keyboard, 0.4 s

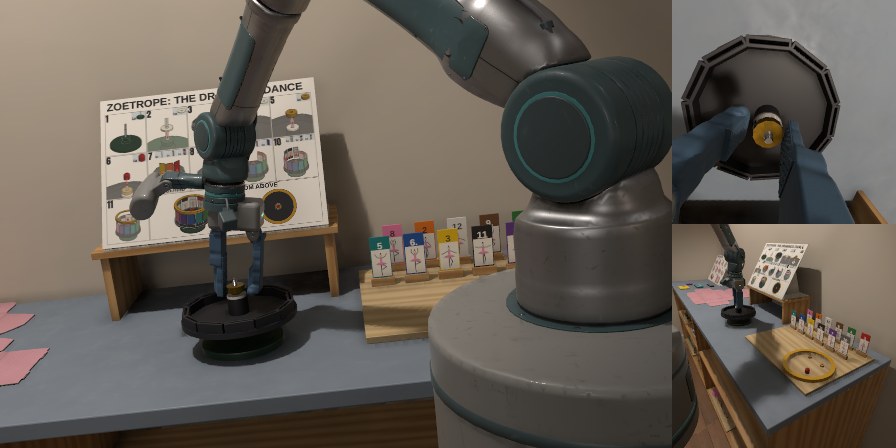R -223 370 1185, -14 99 2, -98 -14 10, 38. Base. Camera 1213, -3 23 97, 99 11 0

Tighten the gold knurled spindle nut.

> d6 s13 q48
